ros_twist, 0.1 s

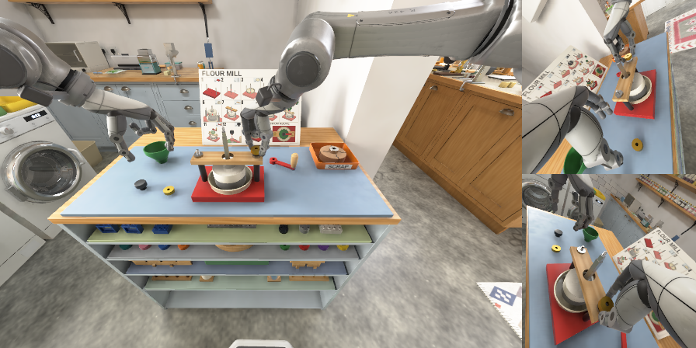R 536 21 147, 0 0 -100, 74 67 0, 13, tips 15 30 134, 16 70 135, 7 47 70, -11 45 62. L 505 281 157, 0 0 -100, -67 74 0, 70, tips 12 -8 134, 26 -93 136, 7 -94 135, -11 -43 71. Camera 140 2 383, 77 1 -63, 2 -100 0

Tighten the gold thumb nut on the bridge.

right_twist: {linear: {x: -0.003, y: 0.001, z: 0.001}, angular: {x: 0.01, y: 0.02, z: -1.55}}
right_gripper: {position: 0.000}
right_thumb: {thumb_x: 0.000, thumb_y: 0.000, thumb_z: 0.000}
right_index: {index_x: 0.000, index_y: 0.000, index_z: 0.000}
right_middle: {middle_x: 0.000, middle_y: 0.010, middle_z: -0.009}
right_ring: {ring_x: 0.000, ring_y: 0.000, ring_z: 0.000}
left_twist: {linear: {x: 0.002, y: -0.004, z: 0.001}, angular: {x: 0.00, y: 0.00, z: 0.00}}
left_gripper: {position: 0.069}
left_thumb: {thumb_x: 0.000, thumb_y: 0.000, thumb_z: 0.000}
left_index: {index_x: 0.000, index_y: 0.000, index_z: 0.000}
left_middle: {middle_x: 0.000, middle_y: 0.000, middle_z: 0.000}
left_ring: {ring_x: 0.000, ring_y: 0.000, ring_z: 0.000}
